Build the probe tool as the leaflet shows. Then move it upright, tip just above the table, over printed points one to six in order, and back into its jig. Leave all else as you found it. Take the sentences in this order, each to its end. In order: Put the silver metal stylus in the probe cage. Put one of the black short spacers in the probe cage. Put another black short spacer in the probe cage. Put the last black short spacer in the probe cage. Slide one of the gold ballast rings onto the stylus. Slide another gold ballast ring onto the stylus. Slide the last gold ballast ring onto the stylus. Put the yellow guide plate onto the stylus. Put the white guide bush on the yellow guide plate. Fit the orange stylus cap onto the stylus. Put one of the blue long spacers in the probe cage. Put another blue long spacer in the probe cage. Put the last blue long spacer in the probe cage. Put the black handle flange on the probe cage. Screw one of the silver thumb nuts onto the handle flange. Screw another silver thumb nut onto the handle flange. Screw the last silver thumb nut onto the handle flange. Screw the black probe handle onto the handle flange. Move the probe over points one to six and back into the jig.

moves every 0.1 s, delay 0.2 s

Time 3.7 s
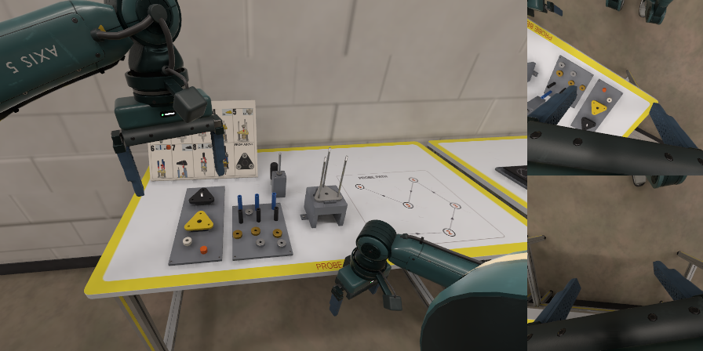C535 R554644329500600501410501455110e611580281 L467552325500600499411500455110e417518275 E474534

hold
hold
hold
hold
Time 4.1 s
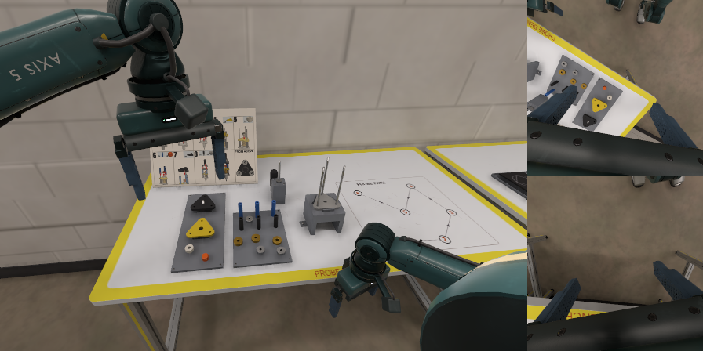C535 R554646329500600501410501455110e610581280 L467554325500600500411500455110e417520275 E474534

hold
R501498499 L497500498
R502496499 L494501495e492495495
R504492498 L489503491500499500500e485491491
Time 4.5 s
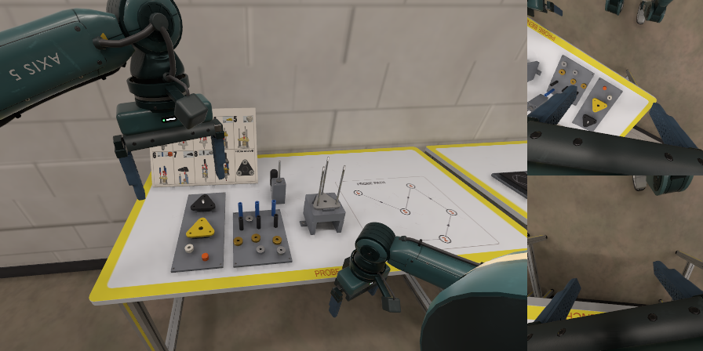C535 R554646329500600501410501455110e610581280 L467554325500600500411500455110e417520275 E474534

R506490496 L484504488500498500500e480489487
R508486495 L478506484500498500500e475491483
R509482495 L474507481500498500500
R509479495 L470508479500498500500
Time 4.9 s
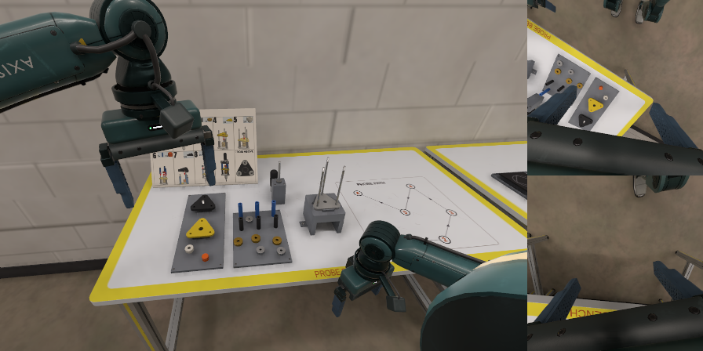C535 R556643328500600501410501455110e612579279 L463556322500600500411500454110e411517271 E474534

R510479495 L468509478499497500500
R511478495 L468509477499497500500
R510478494 L469509476500497500500
R510478494 L468509476500497500500
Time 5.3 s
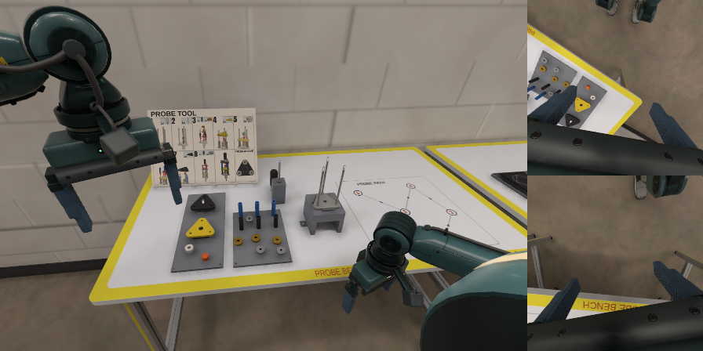C535 R560635326500600501410501455110e617572277 L451559313500600500413500451110e398518262 E474534

R510478494 L468509476499497500500e474505470
R510478495 L469510475499497500500
R510478495 L470510475500498500500
R509478495 L471512475500498500500
